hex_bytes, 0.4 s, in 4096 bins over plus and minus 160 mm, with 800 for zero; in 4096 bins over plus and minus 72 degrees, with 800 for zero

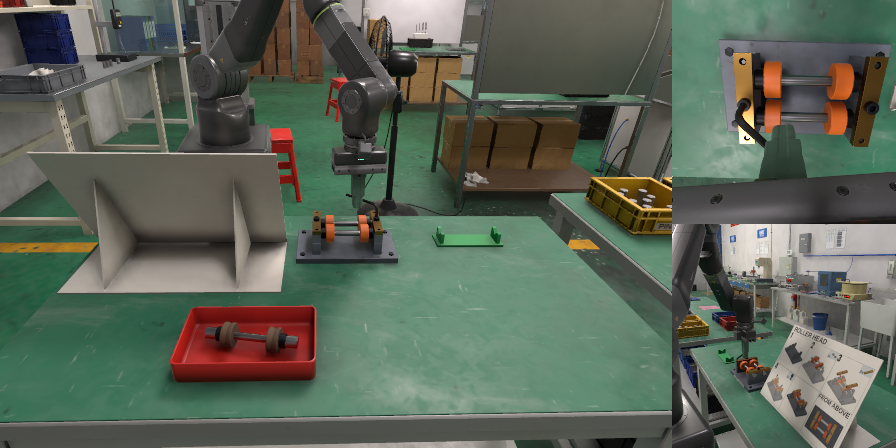R 55 397 873, 0 100 -1, -99 0 -15, 0. Base. Camera 504, 1 46 89, 100 -2 0

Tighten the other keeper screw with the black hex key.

7DA3CF80B7FD7FD6C3FFF800800800
